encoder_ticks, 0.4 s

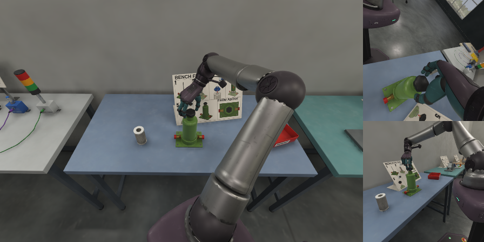R joints 64 46 53 76 -1 89 -112, 476 -177 220, -1 0 -100, -12 99 0, 60, tips 15 9 124, 24 84 125, 7 84 125, -10 39 65, -21 38 58. Torso joints 716. Base. Camera 13 114 742, 60 -32 -73, -47 -88 0
2773,2567,2651,2915,2033,3057,772,60,15,9,124,24,84,125,7,84,125,-10,39,65,-21,38,58,716,0,0,2048

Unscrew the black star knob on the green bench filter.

2906,2367,2610,3171,2256,2636,1107,60,15,9,124,24,84,125,7,84,125,-10,40,66,-21,39,59,716,0,0,2048
